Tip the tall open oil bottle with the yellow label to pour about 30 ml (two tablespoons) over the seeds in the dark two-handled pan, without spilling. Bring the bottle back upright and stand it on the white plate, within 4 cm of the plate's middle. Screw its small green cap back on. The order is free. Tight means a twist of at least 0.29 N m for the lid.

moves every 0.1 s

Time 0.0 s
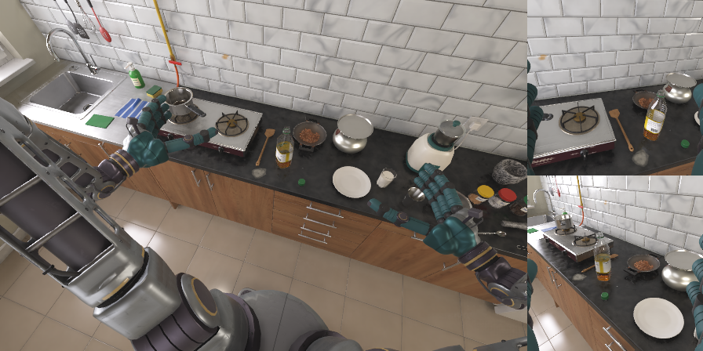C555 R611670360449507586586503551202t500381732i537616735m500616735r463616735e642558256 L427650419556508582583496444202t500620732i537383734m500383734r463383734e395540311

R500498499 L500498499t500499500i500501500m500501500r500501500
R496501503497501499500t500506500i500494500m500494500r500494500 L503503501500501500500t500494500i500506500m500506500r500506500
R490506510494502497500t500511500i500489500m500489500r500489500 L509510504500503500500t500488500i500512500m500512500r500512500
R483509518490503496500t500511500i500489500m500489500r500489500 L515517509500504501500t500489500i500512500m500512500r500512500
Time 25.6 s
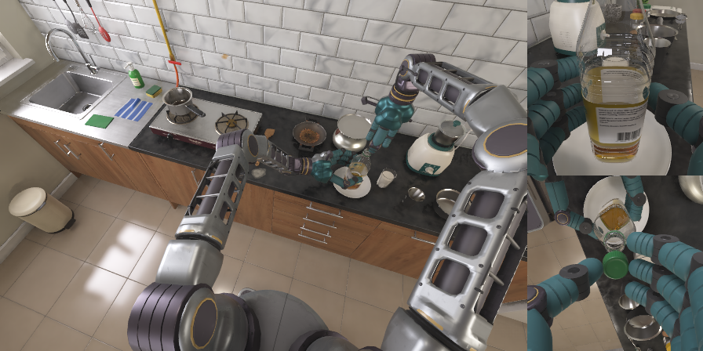C555 R613694432500600500553500585033t500469732i537526734m500531735r463526734e612581321 L608746435598517503503500400073t500552732i537451734m500451735r463451734e477644379

R486510504
R495511500 L499498499
R500506498
hold
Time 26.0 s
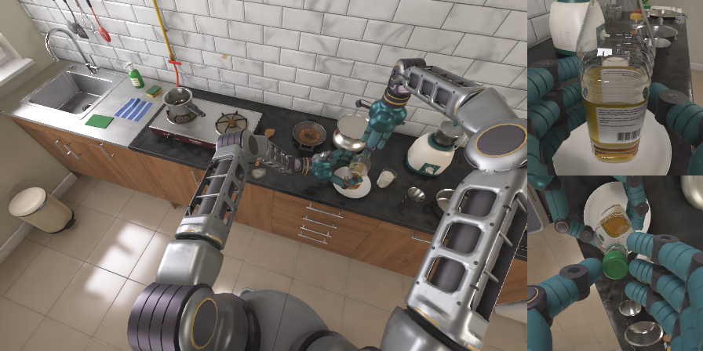C555 R610698433500600500553500585033t500469732i537526734m500531735r463526734e610583323 L608746435598517503503500400073t500552732i537451734m500451735r463451734e476644379

hold
hold
hold
hold
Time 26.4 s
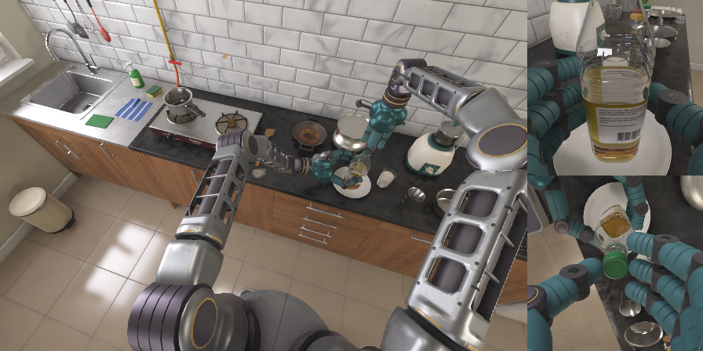C555 R610698433500600500553500585033t500469732i537526734m500531735r463526734e610583323 L608746435598517503503500400073t500552732i537451734m500451735r463451734e477644379

hold
R501498498
hold
hold
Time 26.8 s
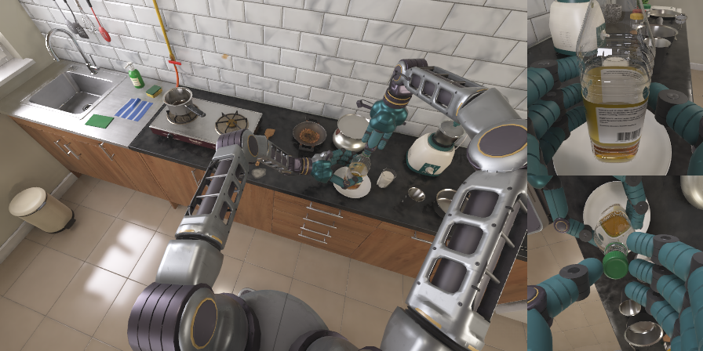C555 R611698432500600500553500585033t500469732i537526734m500531735r463526734e611583322 L608746435598517503503500400073t500552732i537451734m500451735r463451734e477644379

hold
R498499500
R498500501
R498501500
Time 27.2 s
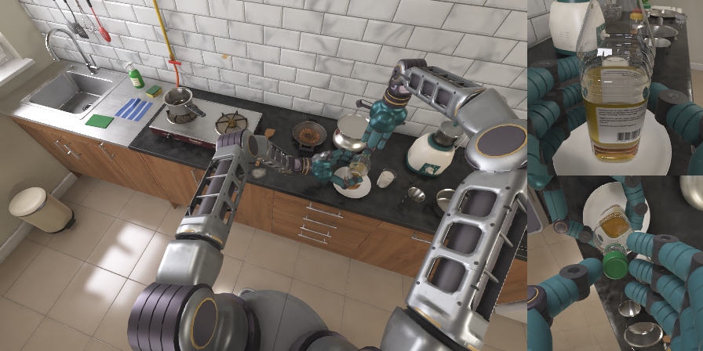C555 R611698433500600500553500585033t500469732i537526734m500531735r463526734e610584323 L608746435598517503503500400073t500552732i537451734m500451735r463451734e477644379

R498501499
R499502498
R499503498
R499504499
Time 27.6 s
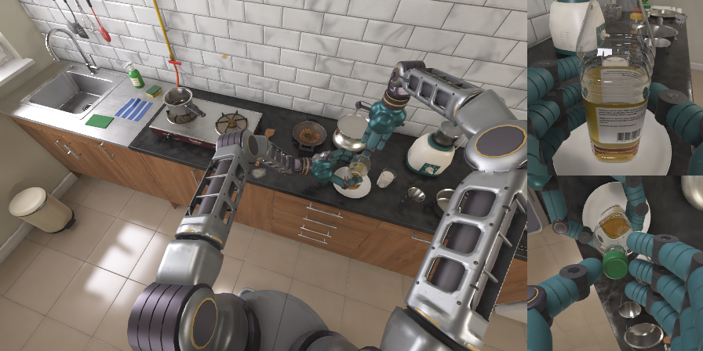C555 R611700433500600500553500585033t500469732i537526734m500531735r463526734e611584323 L608746435598517503503500400073t500552732i537451734m500451735r463451734e477644379

R499503499
R499503499
R499503499
R499502499
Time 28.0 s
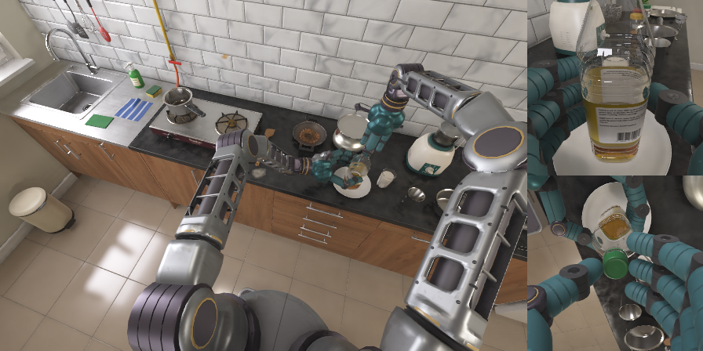C555 R611702433500600500553500585033t500469732i537526734m500531735r463526734e611586324 L608746435598517503503500400073t500552732i537451734m500451735r463451734e477644379

R499501499
Re495506506
hold
hold
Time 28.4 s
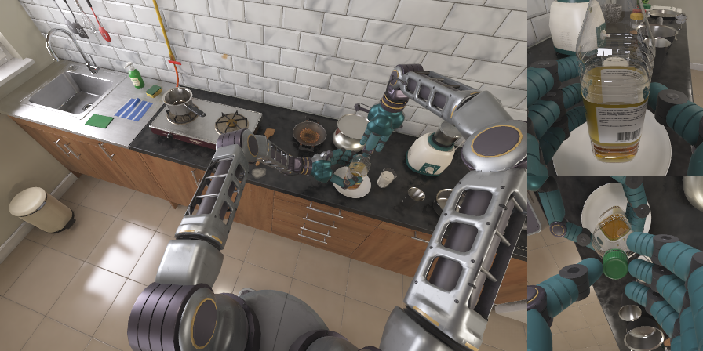C555 R611703433500600500553500585033t500469732i537526734m500530734r463526734e610585324 L608746435598517503503500400073t500552732i537451734m500451735r463451734e477644379

Rt500503499m500498500
Rt500502499
Rt500501500m500499500
Rt500499500m500501500
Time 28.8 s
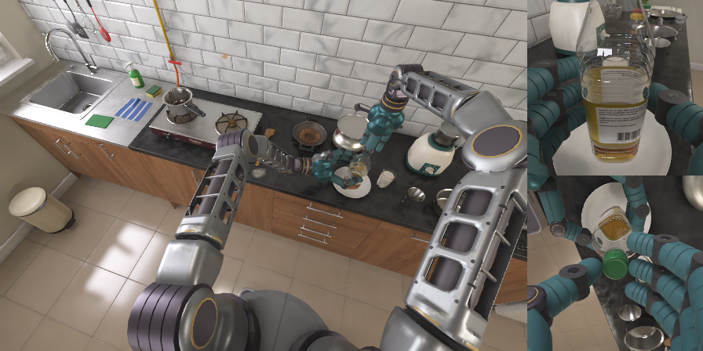C555 R611703433500600500553500585033t500469732i537526734m500530735r463526734e610585324 L608746435598517503503500400073t500552732i537451734m500451735r463451734e477644379

Rt500498500i500502500r500502500
Rt500498500i500503500m500502500r500503500
Rt500497500i500504500m500503500r500504500
Rt500496500i500504500m500503500r500504500
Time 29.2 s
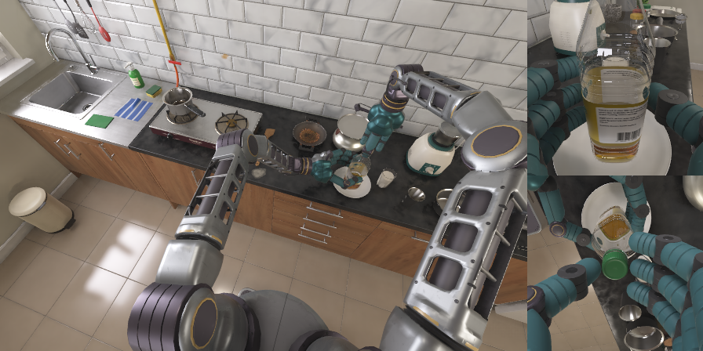C555 R611703433500600500553500585039t500466732i537530734m500533735r463530734e610585324 L608746435598517503503500400073t500552732i537451734m500451735r463451734e477644379

R499498498i500503500m500501500r500503500
Ri500503501r500503501
hold
hold
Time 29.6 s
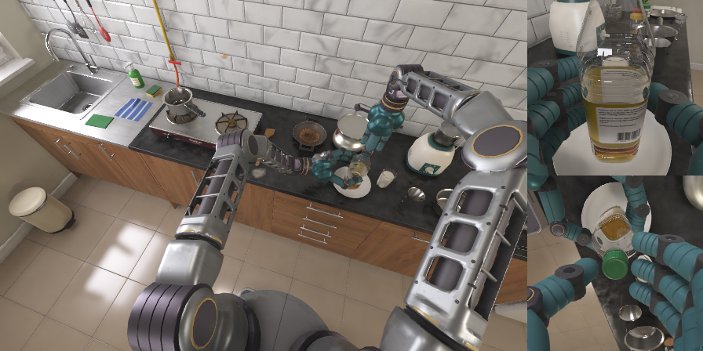C555 R611703433500600500553500585042t500463732i537533735m500534735r463533735e610585324 L608746435598517503503500400073t500552732i537451734m500451735r463451734e477644379

R498500499i500501500r500501500
R498502499
R498503499
R498502499
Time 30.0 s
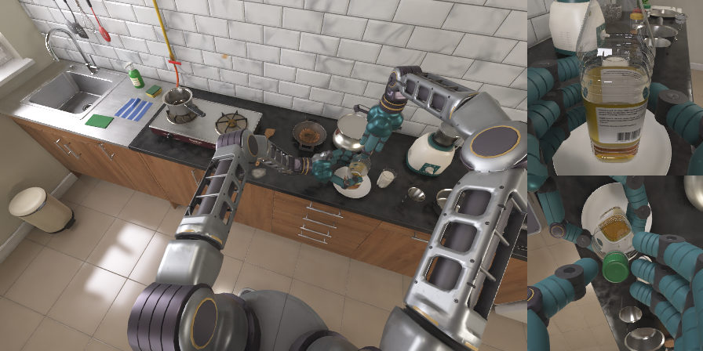C555 R610704433500600500553500585042t500463732i537533735m500534735r463534735e610586324 L608746435598517503503500400073t500552732i537451734m500451735r463451734e477644379

hold
hold
R499498499
hold
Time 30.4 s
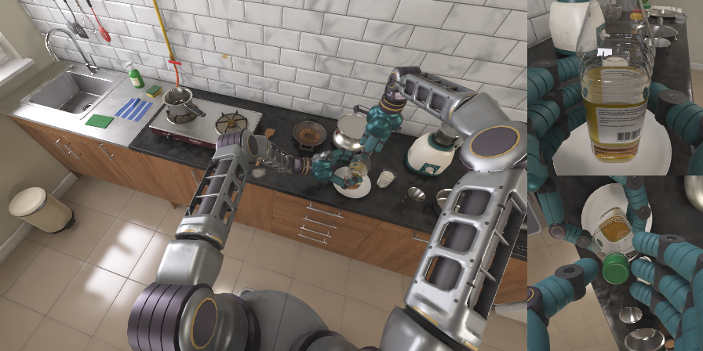C555 R610705433500600500553500585042t500463732i537534735m500534735r463534735e610586324 L608746435598517503503500400073t500552732i537451734m500451735r463451734e477644379

hold
hold
hold
R498498499
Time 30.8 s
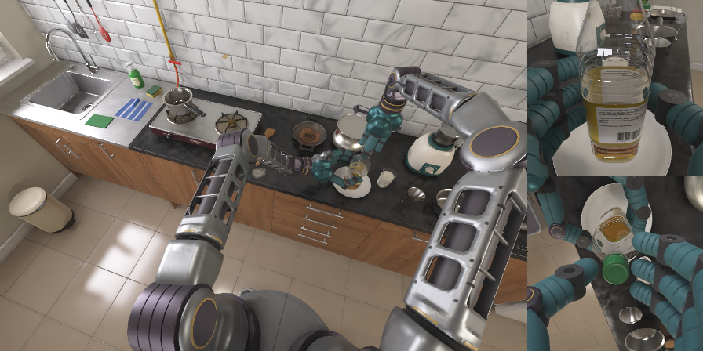C555 R610705433500600500553500585042t500463732i537534735m500534735r463534735e610586324 L608746435598517503503500400073t500552732i537451734m500451735r463451734e477644379

hold
hold
hold
Rt500506500i500495500m500495500r500495500
